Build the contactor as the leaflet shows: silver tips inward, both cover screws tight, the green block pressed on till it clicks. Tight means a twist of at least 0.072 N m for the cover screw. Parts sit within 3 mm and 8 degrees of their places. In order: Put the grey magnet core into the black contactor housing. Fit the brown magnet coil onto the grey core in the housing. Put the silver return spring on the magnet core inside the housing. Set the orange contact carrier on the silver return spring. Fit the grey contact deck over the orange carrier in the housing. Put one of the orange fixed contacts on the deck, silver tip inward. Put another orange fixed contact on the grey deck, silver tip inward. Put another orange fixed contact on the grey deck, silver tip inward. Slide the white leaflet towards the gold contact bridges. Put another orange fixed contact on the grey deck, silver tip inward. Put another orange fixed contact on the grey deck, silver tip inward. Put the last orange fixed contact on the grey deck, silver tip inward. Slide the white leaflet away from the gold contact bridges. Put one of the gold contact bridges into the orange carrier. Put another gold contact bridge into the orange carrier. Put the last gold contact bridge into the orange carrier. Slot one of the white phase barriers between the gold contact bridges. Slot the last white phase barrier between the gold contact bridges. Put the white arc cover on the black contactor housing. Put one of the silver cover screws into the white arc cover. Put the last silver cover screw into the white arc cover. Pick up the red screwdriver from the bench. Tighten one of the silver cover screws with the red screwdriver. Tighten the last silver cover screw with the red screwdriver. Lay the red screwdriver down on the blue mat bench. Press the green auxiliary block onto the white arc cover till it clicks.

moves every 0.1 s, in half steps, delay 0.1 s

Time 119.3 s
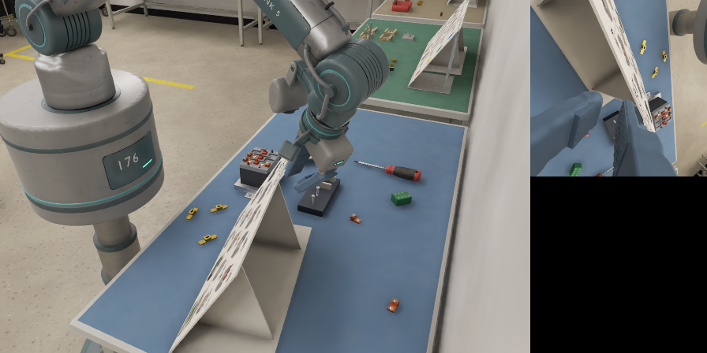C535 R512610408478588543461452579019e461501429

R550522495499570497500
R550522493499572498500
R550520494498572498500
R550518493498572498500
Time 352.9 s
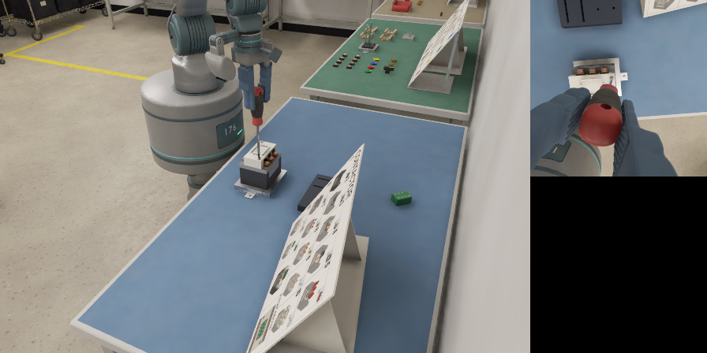C535 R489617494501600498428499430031e453498565

R499490504
R500484503501492501500
R503484500501452501500
R508490494500408500500
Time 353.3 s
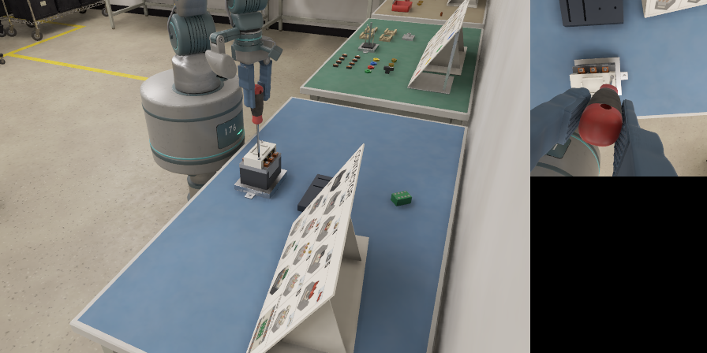C535 R489615494500600499431499427031e453498565

R511496491500384500500
R514496493500380500500
R514498498500380500500
R516498501498380500500
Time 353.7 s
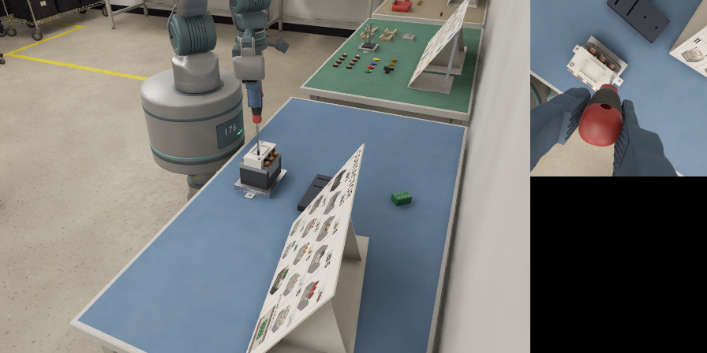C535 R491615492501600500505500400031e454498563

R516496504498380500500
R516496508500380500500
R513496513500378500500
R511498514500378500500
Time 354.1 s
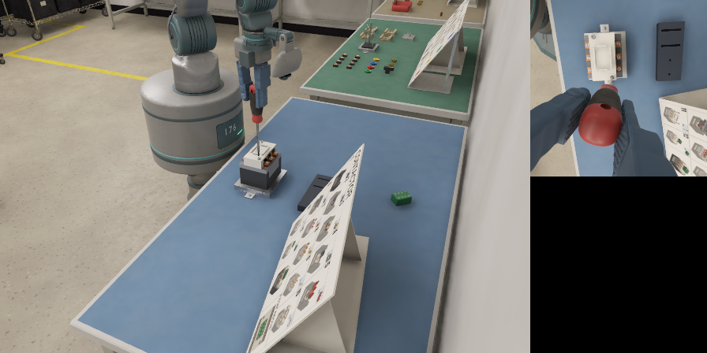C535 R495615492501600501578500438031e455499562

R508498516500380500500
R504498518500380500500
R501496520500378502500
R499496520500378502500
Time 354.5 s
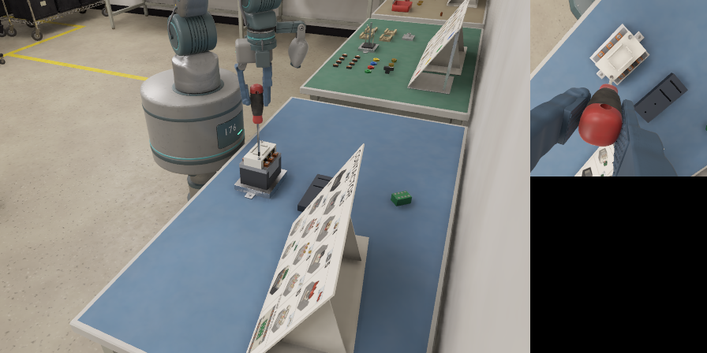C535 R496615495501600502598499518031e456499563

R496496520499380502500
R493498517500380500500
R488498516500378500500
R485498514501378502500
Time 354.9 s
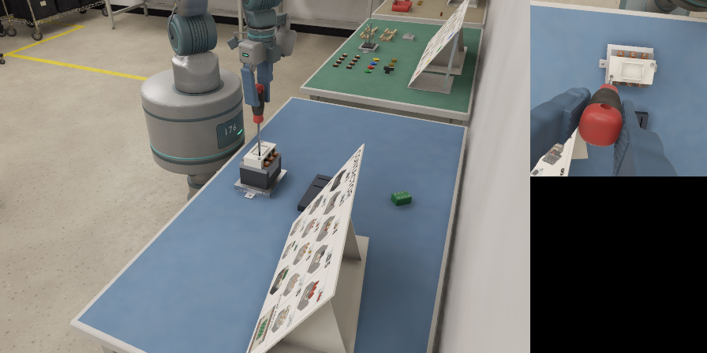C535 R495615498499600501551499586031e455498565

R484496509499380503500
R483496506498380502500
R482498502498378502500
R484498500500386502500
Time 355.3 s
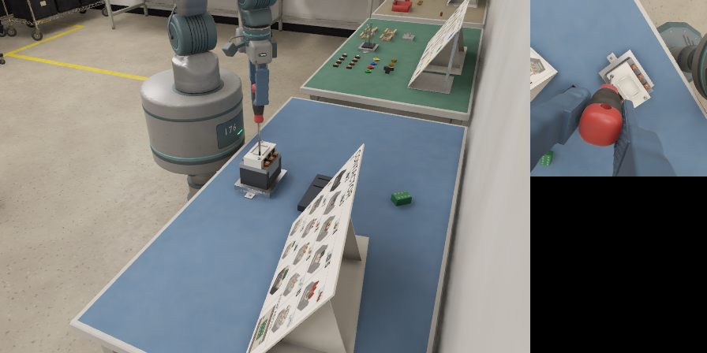C535 R493615500499600500478499598031e453497567

R489496499499426502500
hold
hold
R499498504500500500500
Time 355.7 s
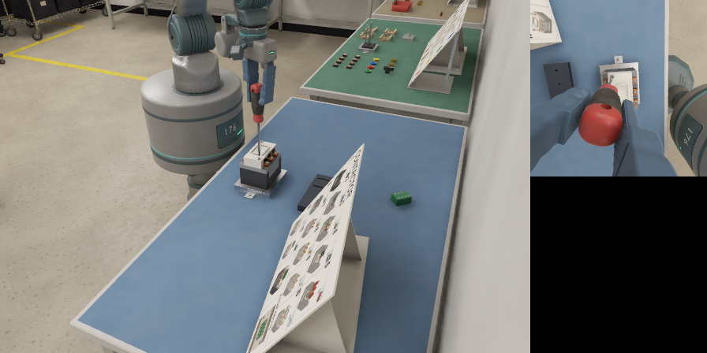C535 R491615499498600499431499572031e452497568

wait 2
R500500503
R499502501500498500500
R499508501
R500510503499508499500
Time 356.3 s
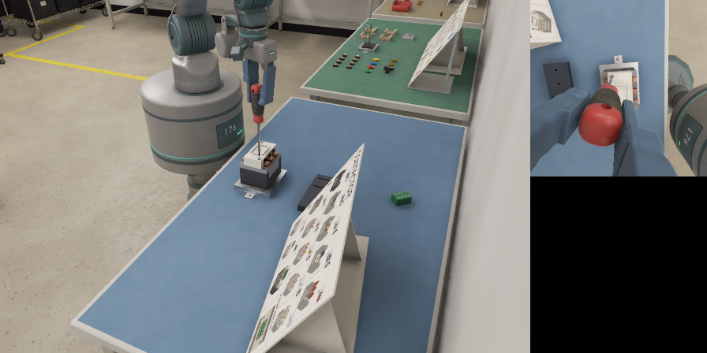C535 R491615499498600500431499572031e453497568

R506508506499548499500
R512502508500590497500
R515500504501616498500
R515500501502622496500
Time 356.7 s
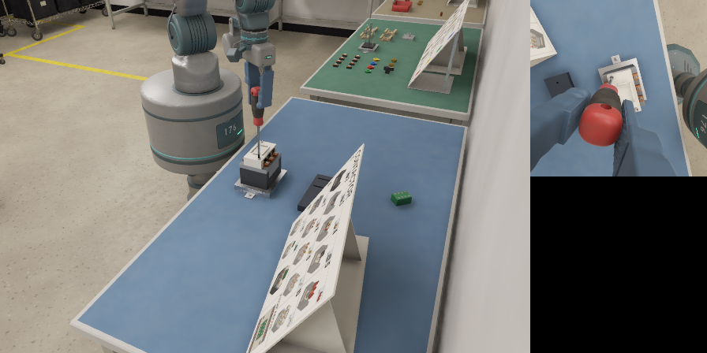C535 R492617500498600499456500590031e453497567

R515500498501622496500
R512500494500620498500
R510500490500620498500
R508500488501622497500
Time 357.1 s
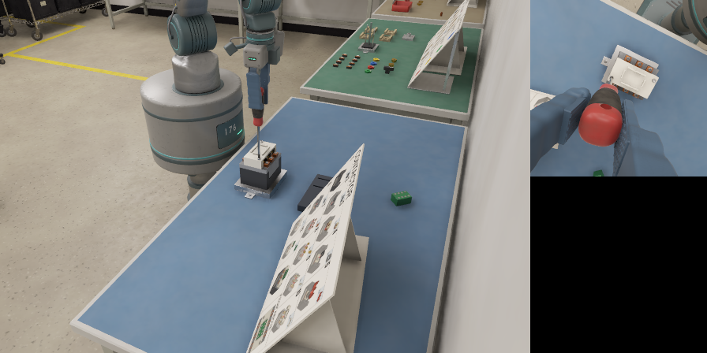C535 R495617499498600501539500592031e455498565

R504500488500622497500
R501500487499622499500
R498500487498622499500
R494500487501622498500
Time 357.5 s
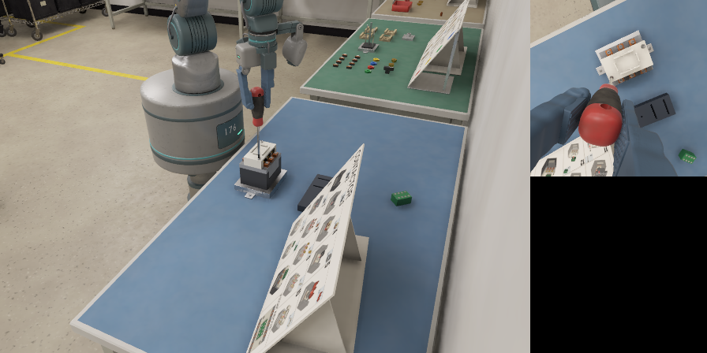C535 R496617496500600502595500531031e456499562

R489500487500622498500
R487500489500622498500
R485500494500622500500
R484500496500622500500
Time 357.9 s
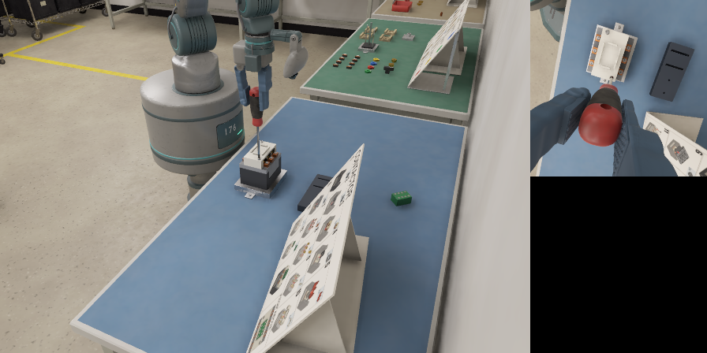C535 R495617493501600501591499458031e456499561

R483500500500620500500
R482500502500620500500
R482500508500622500500
R482500509502622498500
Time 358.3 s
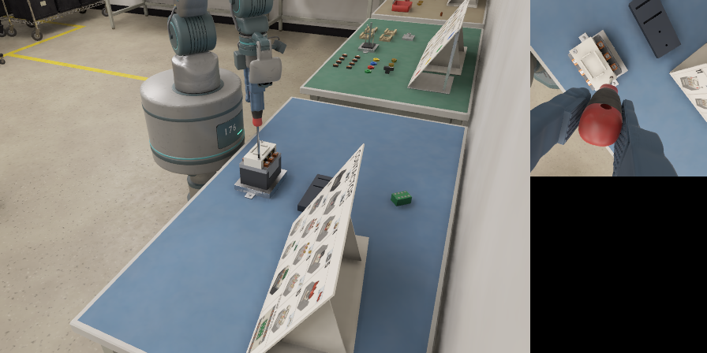C535 R492617492502600499517499402031e455499562

R485500513502622498500
R487500514502614499500
R493500513500574500500
hold
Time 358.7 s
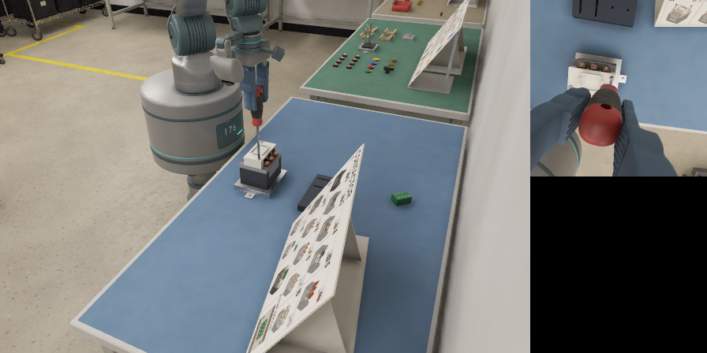C535 R489617493501600498438500422031e453498564

R499500504501504501500
hold
hold
R499490504
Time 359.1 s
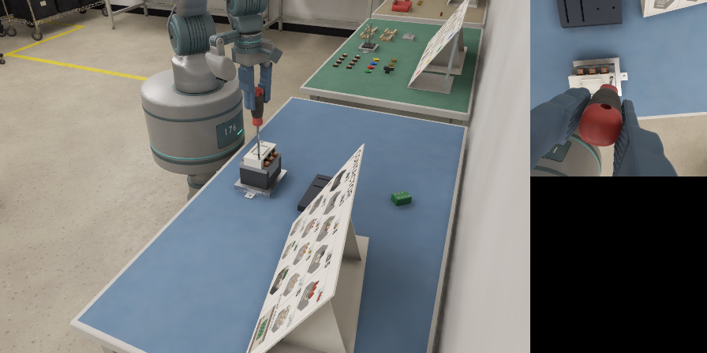C535 R489617494501600498428499431031e453498564

R499482504500492500500
R501482499500456500500
R506492494500416500500
R511498491501394502500
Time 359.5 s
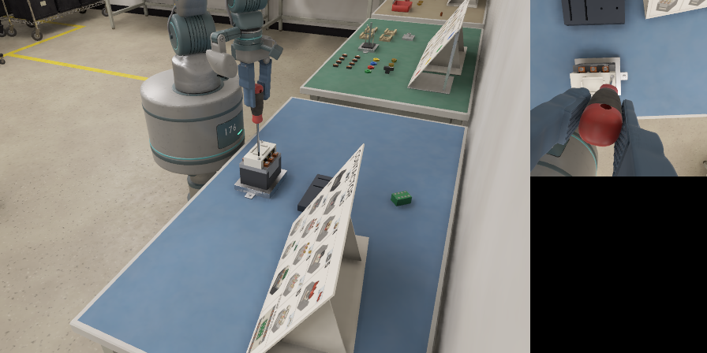C535 R489615494501600498436499423031e453498565

R514498492500390500500
R513496496500390500500
R512496501498390500500
R514496503498390500500
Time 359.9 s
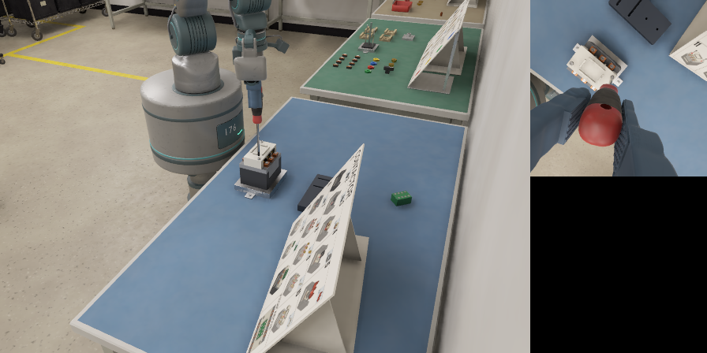C535 R492615492501600500507500400031e454499562

R515498506500390500500
R513498509500388500500
R511498511500388500500
R510496515500390500500
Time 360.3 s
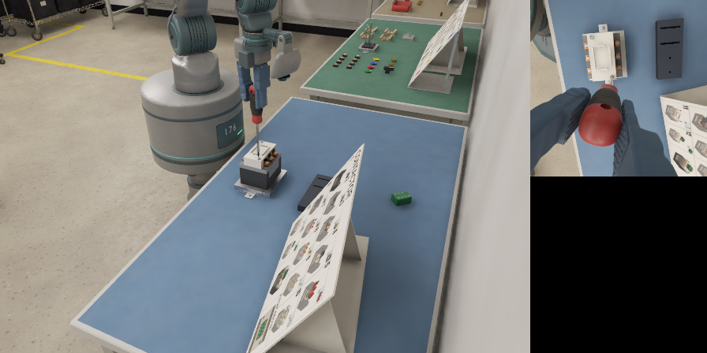C535 R495615492501600501576500435031e455499562

R509496516500390500500
R506496517500390500500
R502498518500388502500
R499498520500388502500
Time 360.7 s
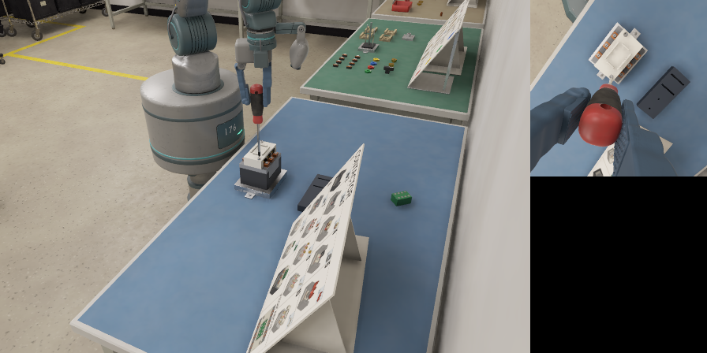C535 R496615494501600502600499507031e456499563

R497498518499396502500
R496496512500434500500
R498496506500474500500
hold
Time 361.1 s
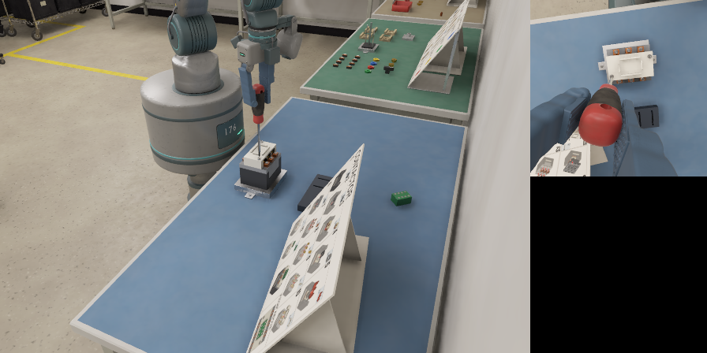C535 R496615497499600501574500568031e455498564

hold
R500498503500500500500
R497500503
R496500504500498500500
R496504504
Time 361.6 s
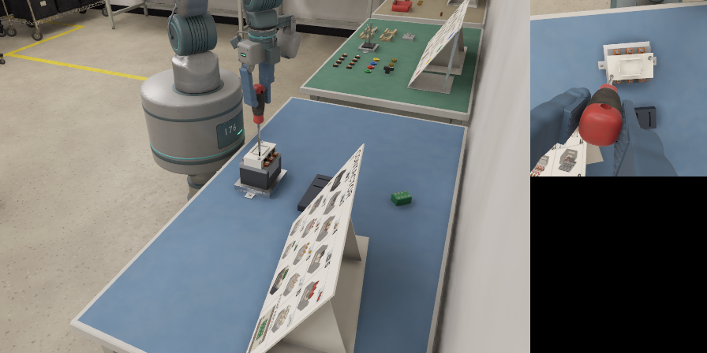C535 R496615497499600502572499569031e455498564

R499508504
R500510500500520500500
R501504496500552500500
R501500493500578500500
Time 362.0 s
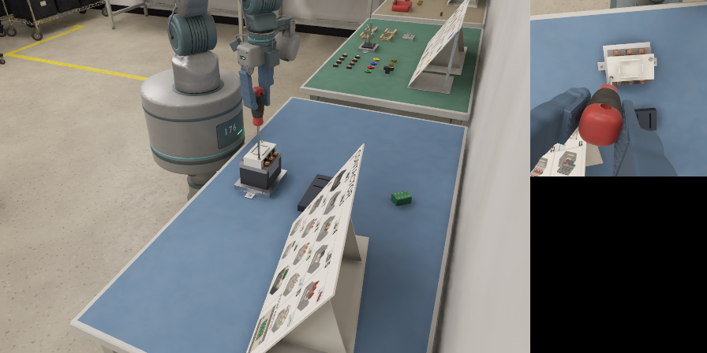C535 R496617497499600502575500567031e456499564

R501500491498588499500
R500500491498588499500
R497500491500588500500
R495500491500590498500
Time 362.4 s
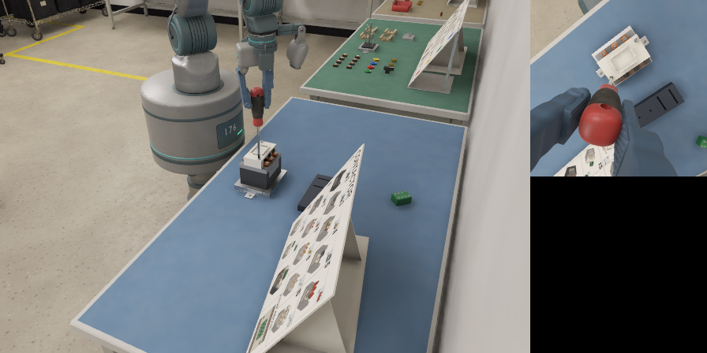C535 R496617495500600501599500515031e456499562

R494500492500590498500
R493500493500588500500
R492500494500588500500
R489500497500588500500
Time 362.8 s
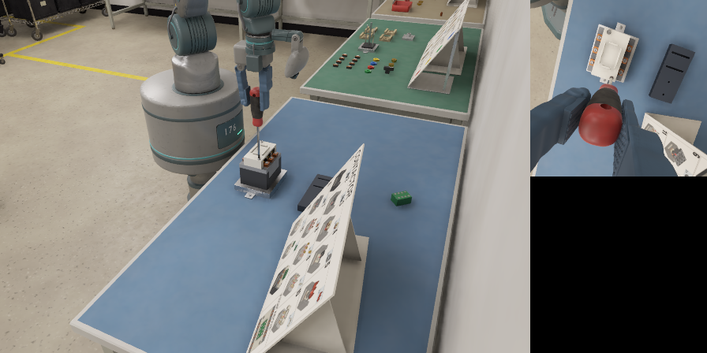C535 R496617493501600501592500461031e456499561

R489498498499590498500
R487498499499590499500
R487500501500590500500
R499498502500500500500
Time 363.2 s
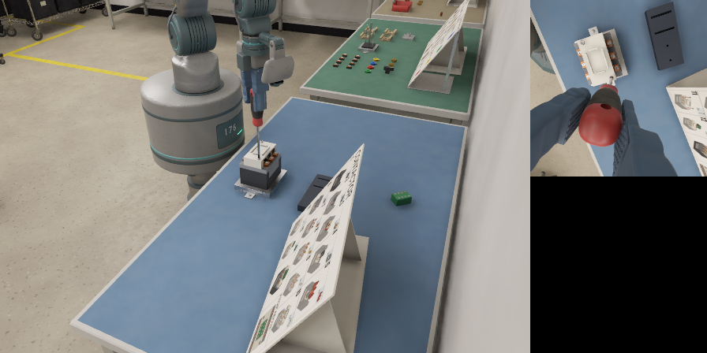C535 R493617492501600500545500411031e456499561

hold
hold
hold
hold
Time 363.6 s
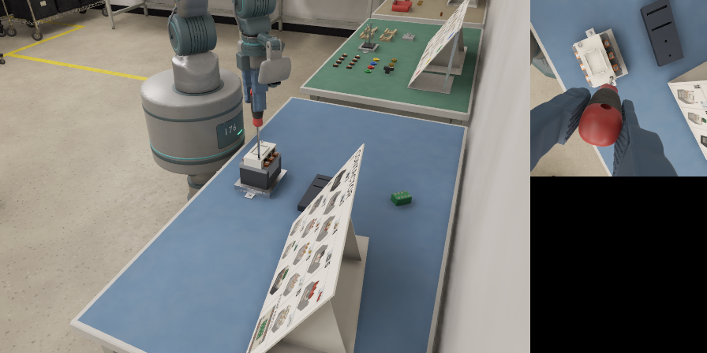C535 R493617491501600501544500410031e456499561

hold
R500496504
R500496504500502500500
R498496504500512500500
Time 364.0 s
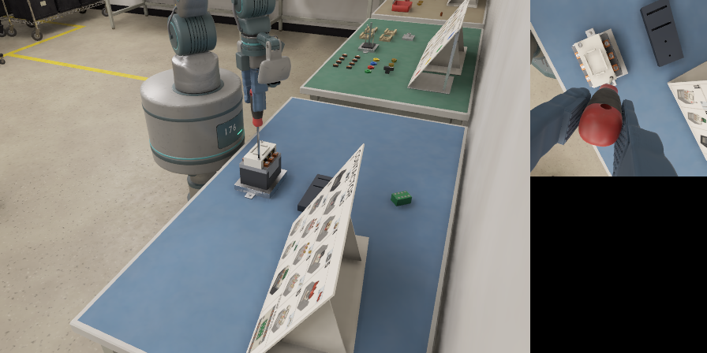C535 R493617491501600500544500410031e456499561

R495496502500524500500
R495496502500530500500
R495498502500530500500
R497498503500520500500
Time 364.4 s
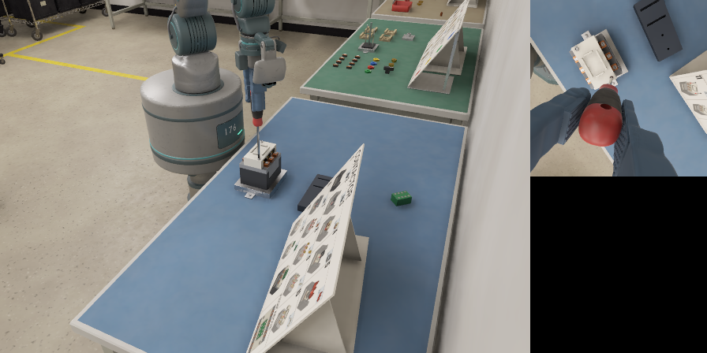C535 R493617491501600500534500406031e455499561

hold
hold
R495498503500524500500
R493498502500546500500
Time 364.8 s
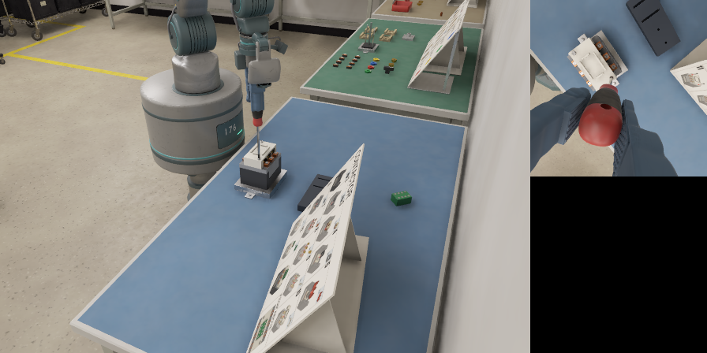C535 R492617491501600500524500403031e455499561

R491498502500558500500
R492498503500558500500
R490498504500560500500
R500496502500498500500
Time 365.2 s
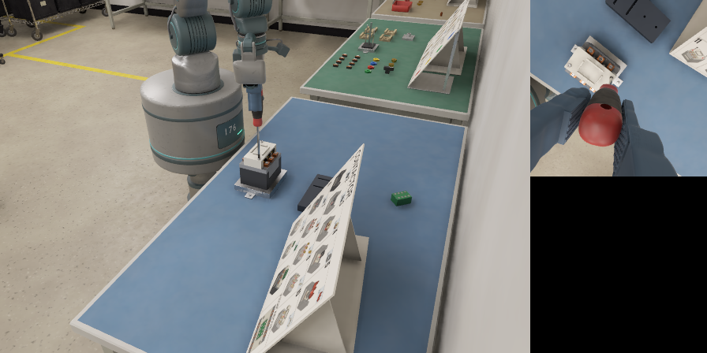C535 R491617491501600500489500401031e455499561

hold
hold
R498498504
hold
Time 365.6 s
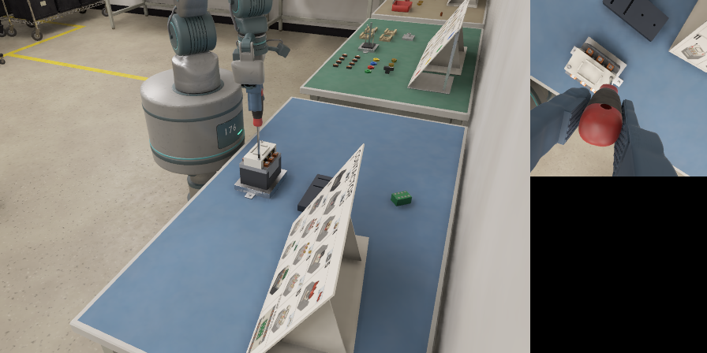C535 R491617491501600500490500401031e455499561

hold
hold
hold
R498498502500508500500
R496498504500520500500
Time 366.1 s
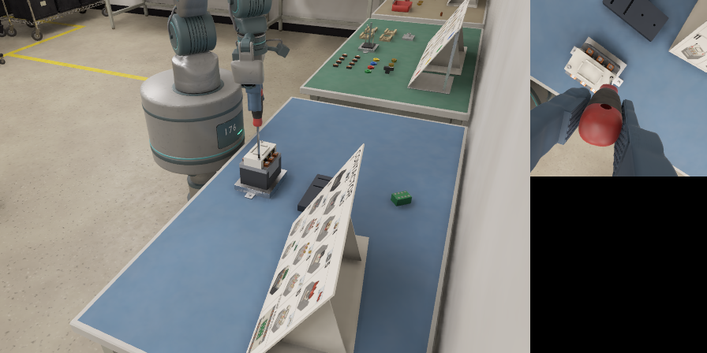C535 R491617491501600500490500401031e455499561

R495498505500530500500
R495496505500532500500
R495496505500524500500
hold
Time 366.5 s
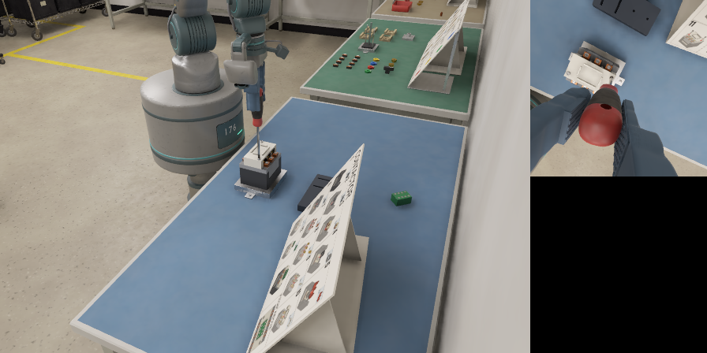C535 R490617492501600500473500404031e454499562

R499496503
hold
hold
R501496502500494500500
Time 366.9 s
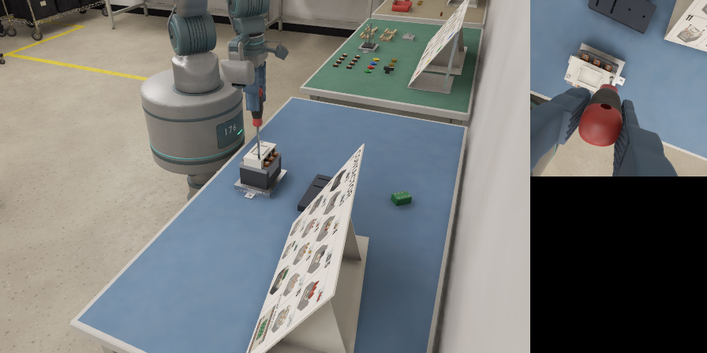C535 R490617492501600500469500405031e454499562

R501496502500486500500
hold
hold
R499494504
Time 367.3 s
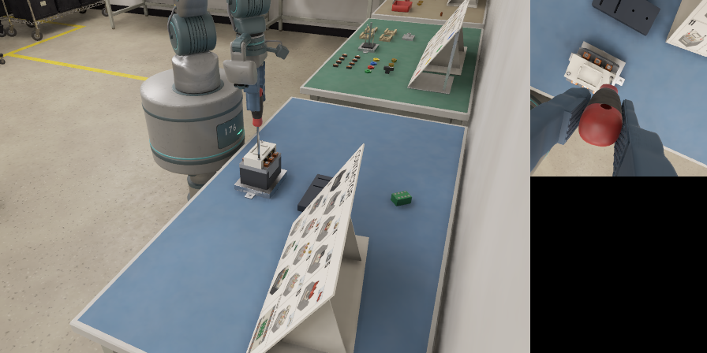C535 R491617492501600500475501403031e454499562

R499488504
R499484504498498501500
R499484502
R499490502500500500500
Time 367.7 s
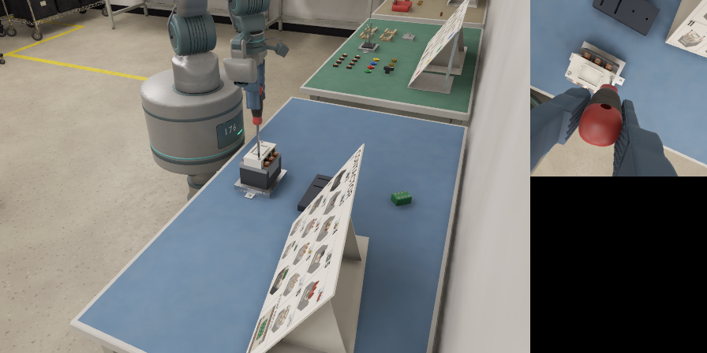C535 R490615492501600500475500403031e454499563

hold
R500498502
hold
hold
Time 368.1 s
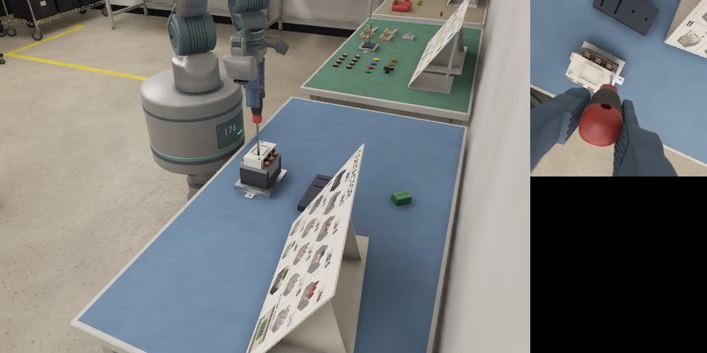C535 R490615492501600500475500403031e454498563

R499490504
R499482504
R499470502
R503466503500498500500
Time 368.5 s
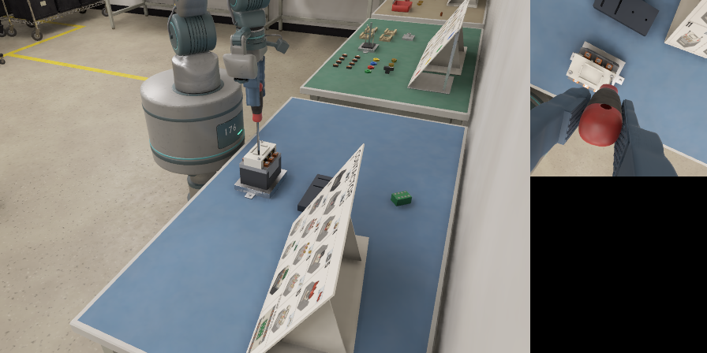C535 R491614492501600500475500403031e453498564

R517468508499484496500
R537478515499468494500
R558500522500452490500
R575520527500440486500
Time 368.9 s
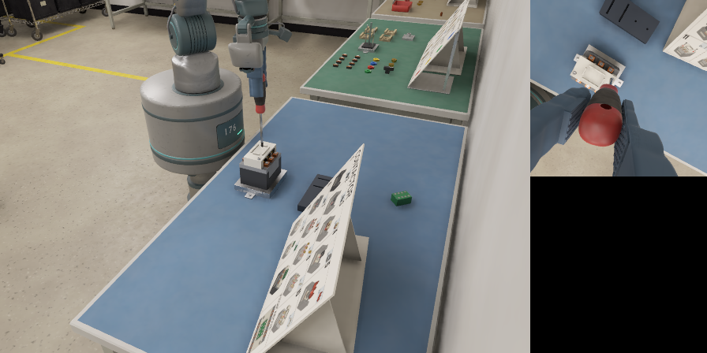C535 R493608492502600500482500402031e453498566

R582532530501432484500
R582532531503430484500
R582532531505430485500
R582532532507432485500
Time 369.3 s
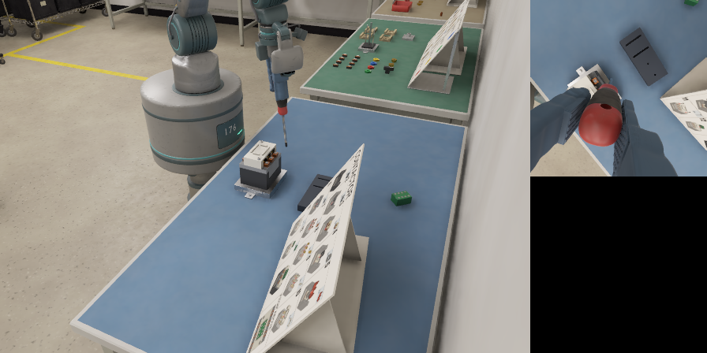C535 R510613498511599504530500405031e458499563

R582532533508432486500
R581532533510432487500
R579532532511430489500
R578532533513430490500
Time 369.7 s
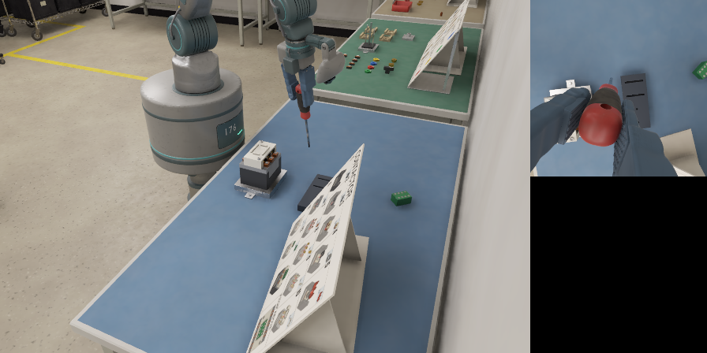C535 R526620504515597516571501430031e467504555

R578532533514432492500
R579532535517432493500
R576532534515432494500
R574532532515432495500
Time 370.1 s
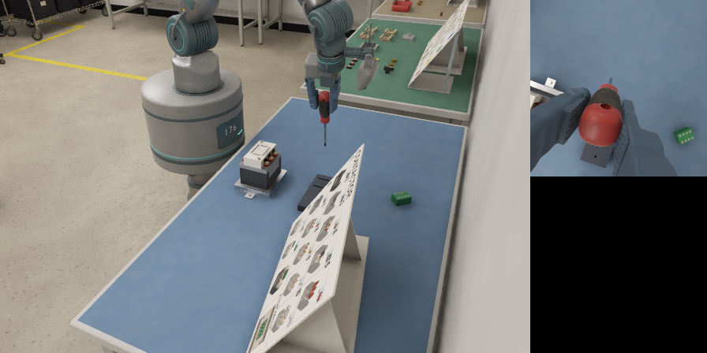C535 R543627510508594532596501472031e482513546

R574532532514432500500
R573532531516432501500
R574532530514432503500
R572532529514434503500
